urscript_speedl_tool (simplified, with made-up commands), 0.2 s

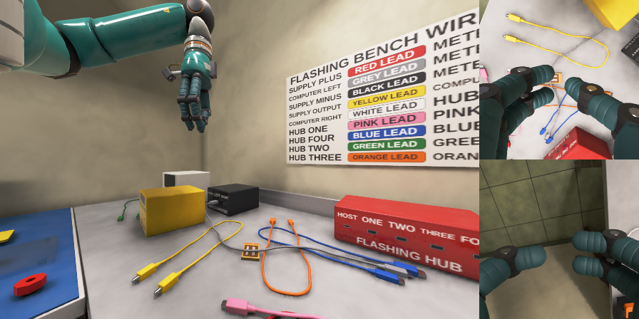R 539 5 -316, 0 100 0, -63 0 78, 20, tips 0 -19 129, 12 18 130, -12 18 130. L -92 -79 356, 0 100 0, 19 0 98, 9, tips 0 14 145, 12 -12 146, -12 -12 146. Base. Head 46 0. Camera 187, 0 0 100, 100 0 0

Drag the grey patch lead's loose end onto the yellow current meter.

right: speedl(in_tool([0.000, 0.000, 0.000, 0.00, 0.00, 0.00]), a=5)
right: rq_move(214)
right: set_thumb([0.000, 0.000, 0.000])
right: set_index([0.000, 0.000, 0.000])
right: set_middle([0.000, 0.000, 0.000])
left: speedl(in_tool([-0.161, 0.000, 0.133, 0.00, 0.02, -0.34]), a=5)
left: rq_move(221)
left: set_thumb([0.000, 0.000, 0.000])
left: set_index([0.000, 0.000, 0.000])
left: set_middle([0.000, 0.000, 0.000])
set_base([0.000, 0.000, 0.00])
set_head([0.00, 0.00])
